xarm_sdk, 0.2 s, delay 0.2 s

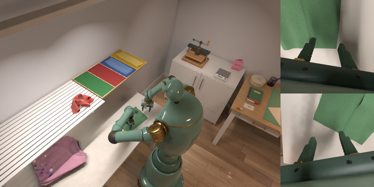R 374 -142 853, 2 1 -100, 86 50 2, 54. L 399 98 837, 1 -1 -100, -91 41 -1, 54. Base. Camera -210 963 2302, 37 -61 -70, -81 -58 8
right.set_servo_cartesian([374.3, -142.0, 853.4, 178.6, 0.0, 120.1])
right.set_gripper_position(416)
left.set_servo_cartesian([398.8, 97.5, 837.3, -179.3, -0.3, -114.3])
left.set_gripper_position(417)
base.move(0.0, 0.0, 0.0)

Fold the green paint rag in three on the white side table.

right.set_servo_cartesian([347.5, -148.9, 852.1, 178.6, 0.0, 133.5])
left.set_servo_cartesian([354.1, 99.2, 849.2, -179.0, -0.2, -130.2])
base.move(0.2, 0.0, 0.0)
